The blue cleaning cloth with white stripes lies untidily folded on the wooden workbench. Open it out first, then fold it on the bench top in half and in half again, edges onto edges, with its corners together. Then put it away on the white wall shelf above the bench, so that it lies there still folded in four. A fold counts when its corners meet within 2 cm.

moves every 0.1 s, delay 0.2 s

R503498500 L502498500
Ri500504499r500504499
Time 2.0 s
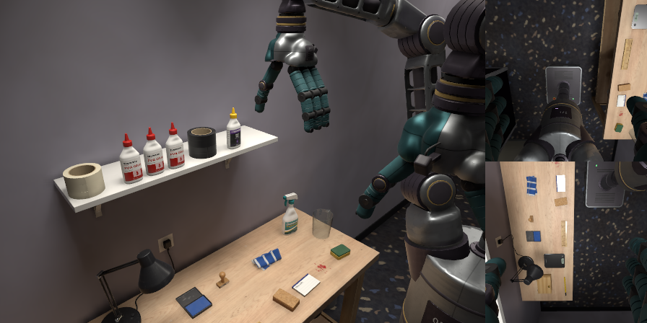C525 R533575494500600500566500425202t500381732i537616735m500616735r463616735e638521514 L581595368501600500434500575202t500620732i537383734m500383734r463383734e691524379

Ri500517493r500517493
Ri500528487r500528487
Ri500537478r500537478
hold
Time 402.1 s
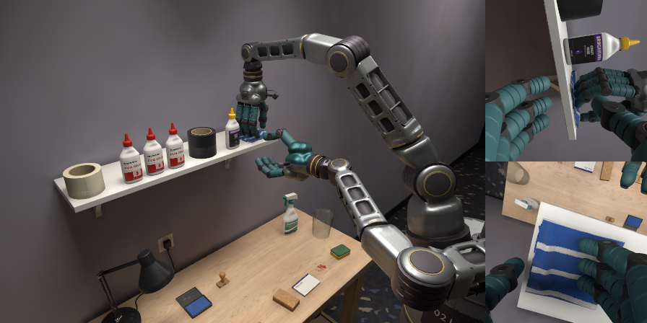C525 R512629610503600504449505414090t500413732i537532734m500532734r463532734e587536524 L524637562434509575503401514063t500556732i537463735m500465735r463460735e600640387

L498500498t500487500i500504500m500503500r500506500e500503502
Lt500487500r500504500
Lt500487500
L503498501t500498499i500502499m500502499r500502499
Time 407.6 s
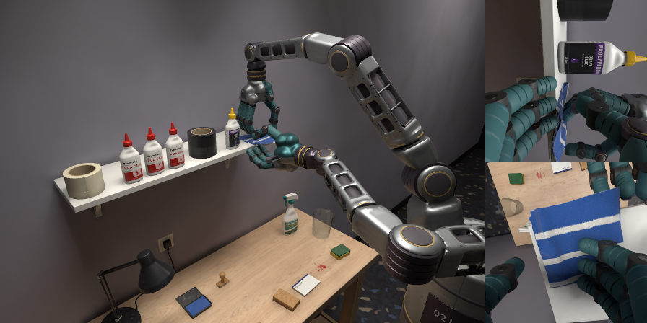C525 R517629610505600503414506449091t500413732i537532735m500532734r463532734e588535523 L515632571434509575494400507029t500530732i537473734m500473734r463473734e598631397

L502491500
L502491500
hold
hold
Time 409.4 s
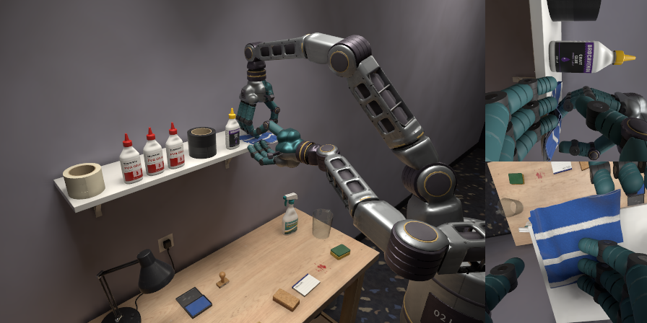C525 R517629610505600503414506449091t500413732i537532735m500532734r463532735e588535523 L516627570434509575494400507029t500530732i537473734m500473734r463473734e598627396

L500497504
L500497504
L500497504
L501496504
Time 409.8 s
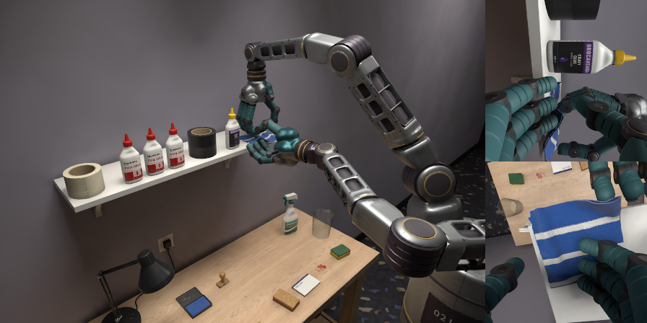C525 R517629610505600503414506449091t500413732i537532735m500532734r463532735e588535523 L515626572434509575494400507029t500530732i537473734m500473734r463473734e598626398

L501496504
L502497505
L503497506
L506498506
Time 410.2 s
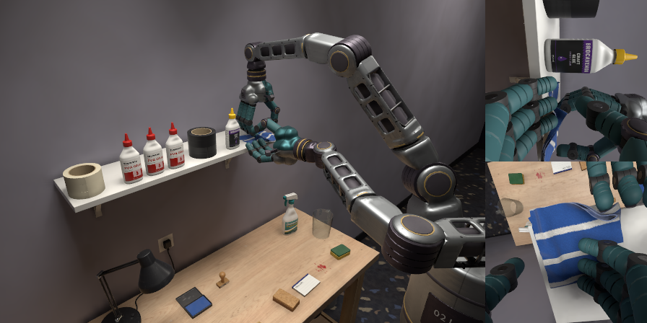C525 R517629610505600503414506449091t500413732i537532735m500532734r463532735e588535523 L514626574434509575494400507029t500530732i537473734m500473734r463473734e598625400

L507498506
L508498506
L508497506
L508497505
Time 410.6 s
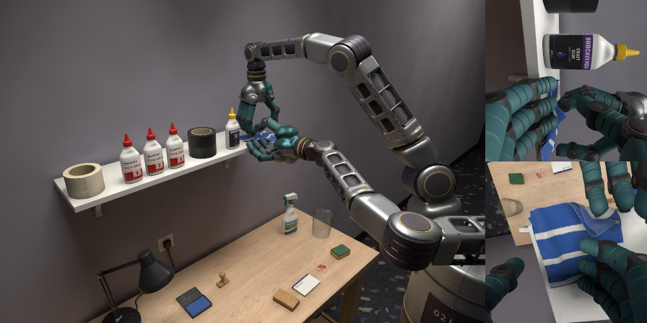C525 R517629610505600503414506449091t500413732i537532735m500532734r463532735e588535523 L515626576434509575494400507029t500530732i537473734m500473734r463473734e598625402

L508498505
L508498505
L506498504
hold
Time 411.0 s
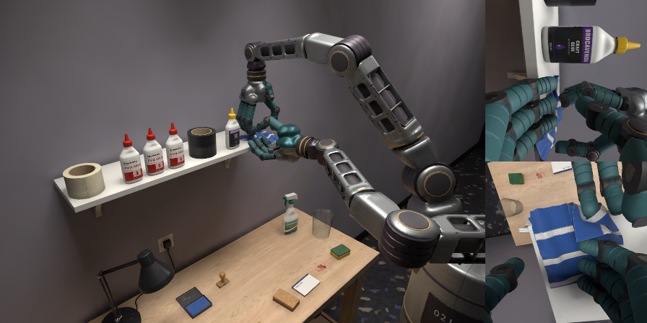C525 R517629610505600503414506449091t500413732i537532735m500532734r463532735e588535523 L518625578434509575494400507029t500530732i537473734m500473734r463473734e598625404

hold
hold
L500498495
L497499491
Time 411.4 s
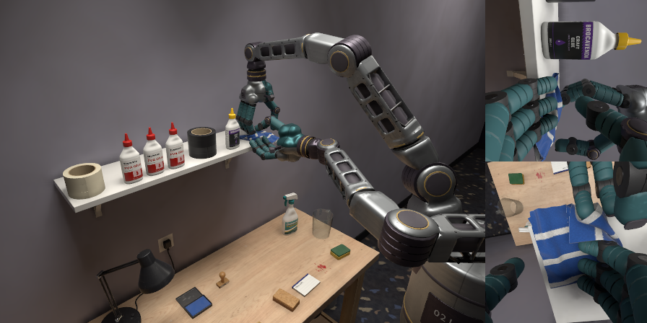C525 R517629610505600503414506449091t500413732i537532735m500532734r463532735e588535523 L518625579434509575494400507029t500530732i537473734m500473734r463473734e598625405

L495499489
L496499489
L498500488
L500501488
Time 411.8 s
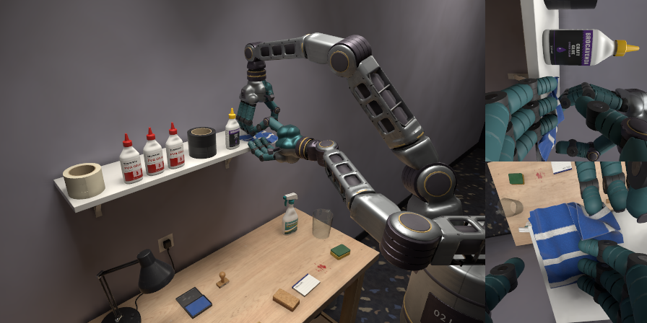C525 R517629610505600503414506449091t500413732i537532735m500532734r463532735e588535523 L516626576434509575494400507029t500530732i537473734m500473734r463473734e598626402

L501501488
L502501488
L503502489
L505503490
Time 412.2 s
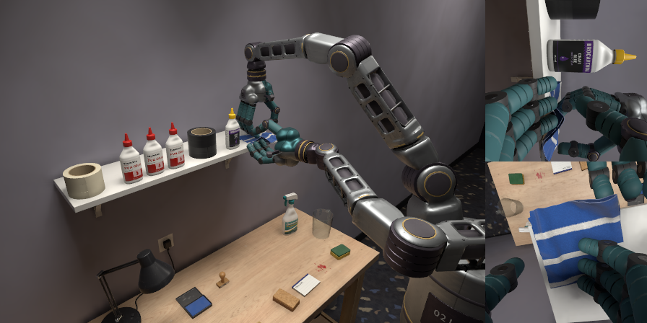C525 R517629610505600503414506449091t500413732i537532735m500532734r463532735e588535523 L515627571434509575494400507029t500530732i537473734m500473734r463473734e598626398

L505504489
L506504488
L506504485
L506503483
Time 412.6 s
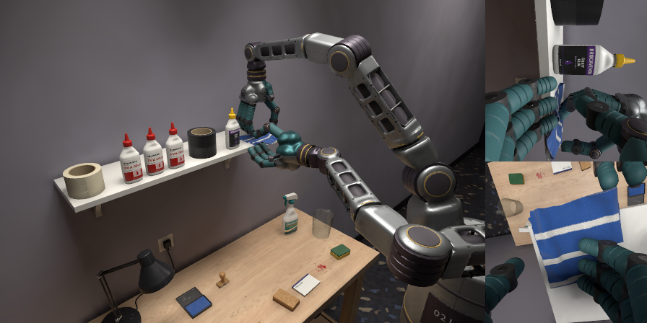C525 R517629610505600503414506449091t500413732i537532735m500532734r463532735e588536523 L517629566434509575494400507029t500530732i537473734m500473734r463473734e599628393

L504501489
hold
L502498501
hold
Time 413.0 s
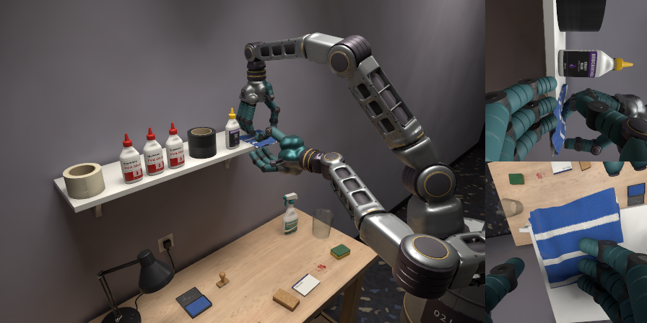C525 R517629610505600503414506449091t500413732i537532735m500532734r463532735e588536523 L518630561434509575494400507029t500530732i537473734m500473734r463473734e600630387

L504499501t500503500i500496500m500496500r500496500
L508503504t500508500i500492500m500492500r500492500
R503500498 L513507508i500492500
R504500498 L516509510
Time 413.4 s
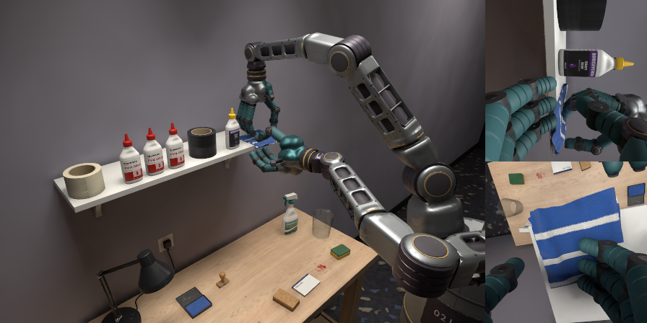C525 R517629610505600503414506449091t500413732i537532735m500532734r463532734e588536523 L518631561434509575494400507032t500531732i537471734m500471734r463471734e600630387

R505500497 L516510510
R505500497 L516510510m500499500r500499500
R505500497e492502499 L516510510
R504500497 L516510510e499506511
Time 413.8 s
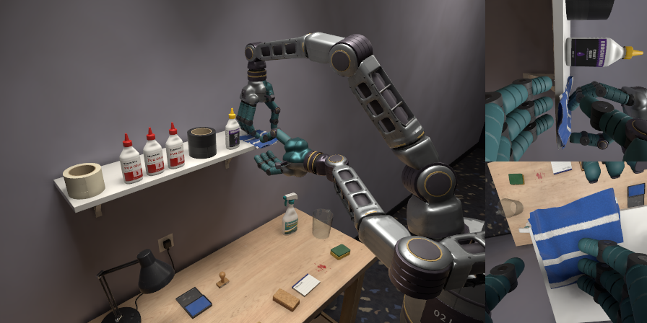C525 R518629609505600503414506449091t500413732i537532735m500532734r463532734e588535522 L524635565434509575494400507045t500538732i537465735m500465735r463465734e599634390

R504500497 L515508510e498495513
L517507513e498496513
R505500498 L517504515e498500516
R505500497 L516502515
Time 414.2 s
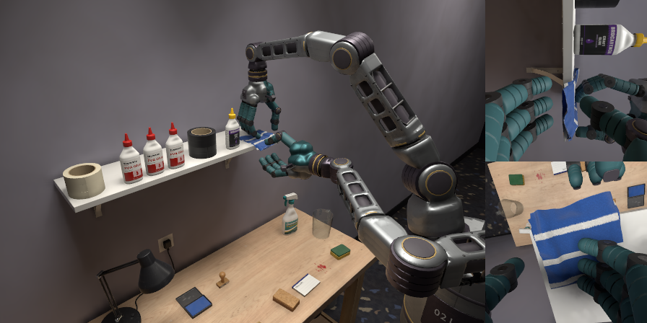C525 R518629608505600503414506449091t500413732i537532735m500532734r463532734e589533521 L530640570434509575494400507045t500538732i537464735m500464735r463465734e599636393

R505500497 L516501515
R505499497 L517500515e498492517
L516500513e498484515
R504500498 L511499508e499487511
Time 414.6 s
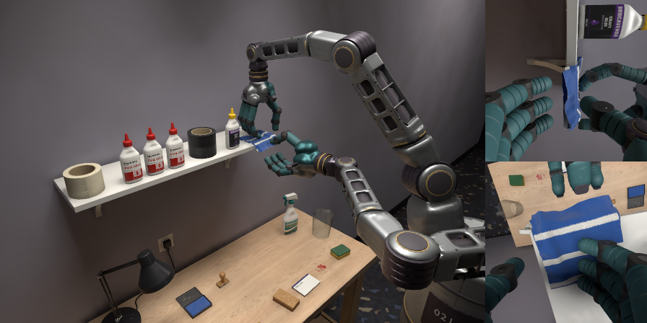C525 R519629608505600503414505449091t500413732i537532735m500532734r463532735e590532521 L536641576434509575494400507045t500538732i537464735m500464735r463465734e598637399

R503500498e492506502 Le499493507
Re492510502
hold
hold
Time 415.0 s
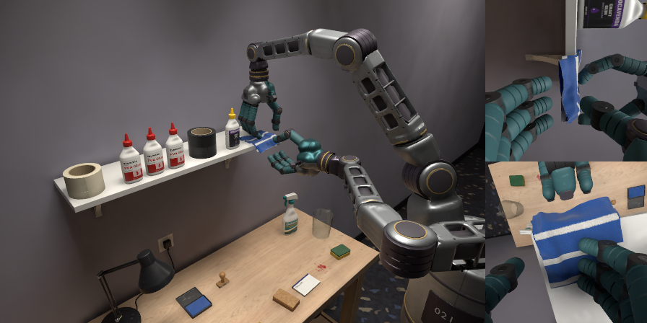C525 R519629607505600503414506449090t500413732i537532734m500532734r463532734e591531521 L539642579434509575494400507046t500538732i537464734m500464735r463465734e598632402

hold
R503499500500500500500 L498496505
L494492509
R502500500 L492492511
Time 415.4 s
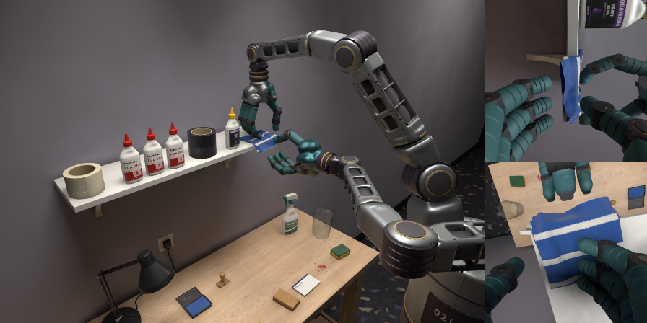C525 R519629607505600503414506449090t500413732i537532735m500532734r463532734e591532521 L539642579434509575494400507046t500538732i537464735m500464735r463464734e598631402

L492494510
L493496509
L494497509
L496496507
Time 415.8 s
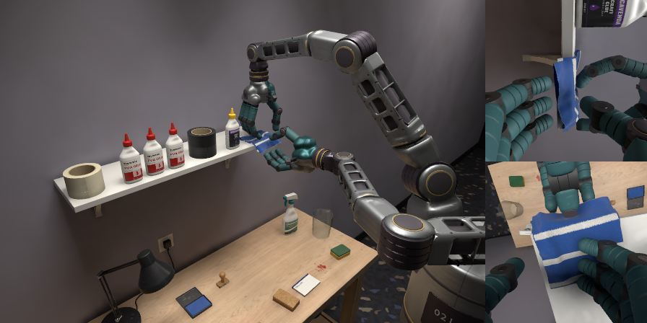C525 R519629607505600502414505449090t500413732i537532735m500532734r463532734e590532521 L534640584434509575494400507046t500538732i537464735m500464735r463464734e597629406

L498493505
L501490502
L502490500
L502493499
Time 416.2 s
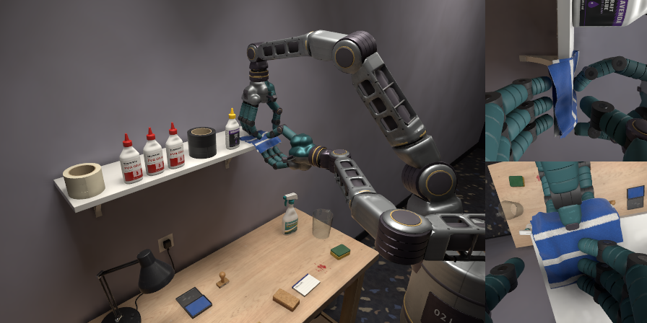C525 R519629607505600502414505449090t500413732i537532735m500532734r463532734e591532521 L532638587434509575494400507046t500538732i537464735m500464735r463464734e597628410

hold
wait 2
L502498500t500498500i500502500m500502500r500502500
Lt500496500i500505500m500505500r500505500
hold
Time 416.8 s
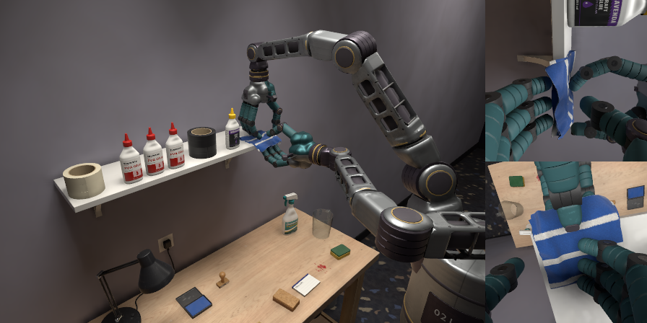C525 R519629607505600502414505449090t500413732i537532735m500532734r463532734e590532521 L532636586434509575494400507046t500538732i537464735m500464735r463464734e597626410

Lt500496500i500505500m500505500r500505500
Lt500496500i500505500m500505500r500505500
Lt500496500i500505500m500505500
Lt500496500i500505500m500505500r500505500
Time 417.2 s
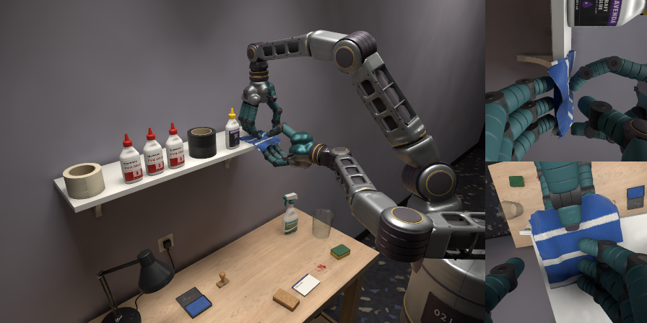C525 R519629607505600502414505449090t500413732i537532735m500532734r463532734e590532521 L532636586434509575494400507037t500535731i537469734m500469735r463469734e597626410

Lt500496500i500505500m500505500r500505500
Lt500496500i500505500m500505500
Lt500496500i500505500m500505500r500505500
Lt500496500i500505500m500505500r500505500
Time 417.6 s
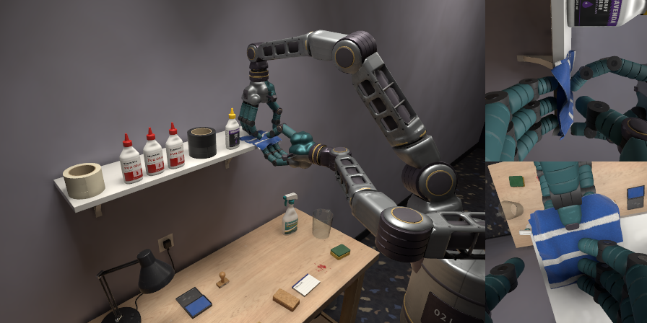C525 R519629607505600502414505449090t500413732i537532735m500532734r463532734e590532521 L532636586434509575494400507027t500530731i537475735m500475735r463475734e597626410

Lt500496500i500505500m500505500
Lt500496500i500505500m500505500r500505500
Lt500496500i500505500m500505500r500505500
Lt500496500i500505500m500505500r500505500
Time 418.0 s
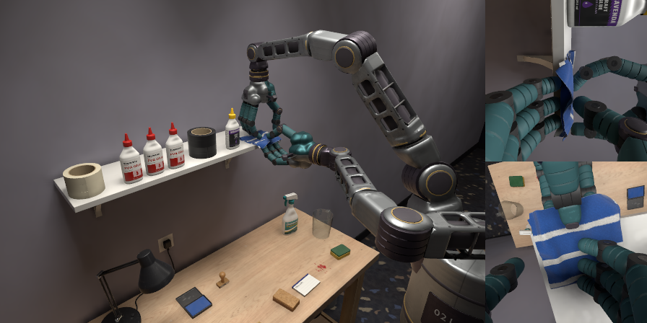C525 R519629607505600502414505449090t500413732i537532735m500532734r463532734e590532521 L532636586434509575494400507017t500526731i537480735m500481735r463480734e597626410

Lt500496501i500505500m500505500r500505500
Lt500496501i500505500m500505500r500505500
Lt500496500i500505500m500505500r500505500
Lt500495500i500505500m500505500r500505500
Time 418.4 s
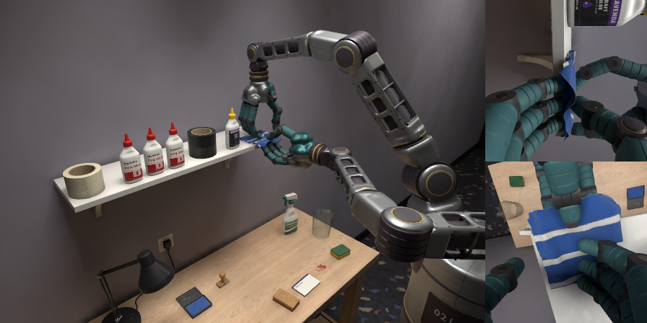C525 R519629607505600502414505449090t500413732i537532735m500532734r463532734e590532521 L532636586434509575494400507007t500521732i537486735m500486735r463485734e597626410

Lt500494500i500506500m500506500r500505500
Lm500506499r500505500
Lt500496498i500501499m500504498r500501499
Lt500492497i500503499m500507497r500503499
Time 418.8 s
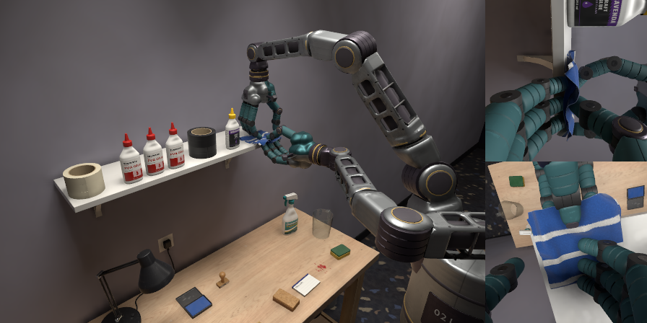C525 R519629607505600502414505449090t500413732i537532735m500532734r463532734e590532521 L532636586434509575494400507002t500519733i537492735m500489736r463491735e597626410

Lt500490496i500504499m500509497r500503499
Lt500489496i500504499m500510497r500504499
hold
hold
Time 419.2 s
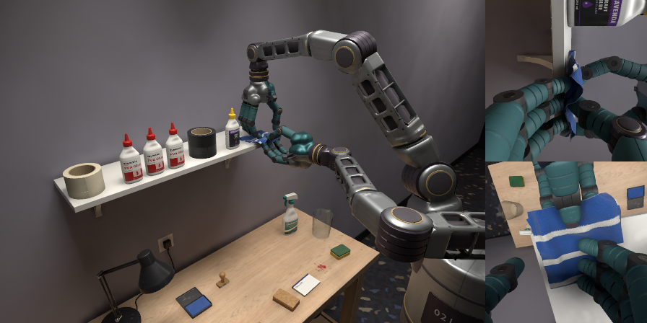C525 R519629607505600502414505449090t500413732i537532735m500532734r463532734e590532521 L532636586434509575494400507001t500517733i537496734m500488737r463495734e597626410

hold
Li500498500r500498500
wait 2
Li500498500r500498500
Li500498500r500497500
Li500498500
Li500498500r500497501
